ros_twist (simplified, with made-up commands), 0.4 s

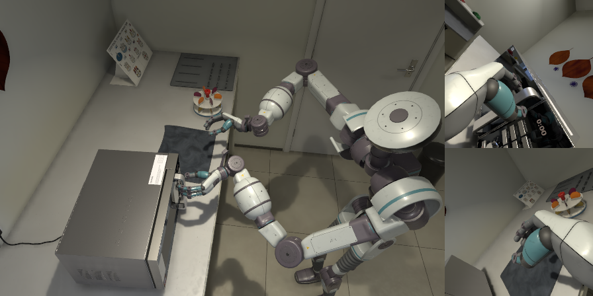R 653 -484 222, 92 17 -34, 18 -98 0, 30, tips 21 33 153, 34 84 155, 9 84 155. L 828 -172 223, 96 -26 -9, -26 -97 0, 35, tips 22 -29 153, 34 -85 154, 9 -83 154. Base. Camera 858 754 1439, -15 -66 -73, -98 20 2

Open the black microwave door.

right_twist: {linear: {x: 0.000, y: 0.000, z: 0.000}, angular: {x: 0.00, y: 0.00, z: 0.00}}
right_gripper: {position: 0.031}
right_thumb: {thumb_x: 0.000, thumb_y: 0.000, thumb_z: 0.000}
right_index: {index_x: 0.000, index_y: 0.000, index_z: 0.000}
right_middle: {middle_x: 0.000, middle_y: 0.000, middle_z: 0.000}
left_twist: {linear: {x: 0.000, y: 0.000, z: 0.000}, angular: {x: 0.00, y: 0.00, z: 0.00}}
left_gripper: {position: 0.023}
left_thumb: {thumb_x: 0.000, thumb_y: -0.011, thumb_z: 0.000}
left_index: {index_x: 0.000, index_y: 0.013, index_z: 0.000}
left_middle: {middle_x: 0.000, middle_y: 0.015, middle_z: 0.000}
cmd_vel: {linear: {x: 0.000, y: 0.000}, angular: {z: 0.000}}
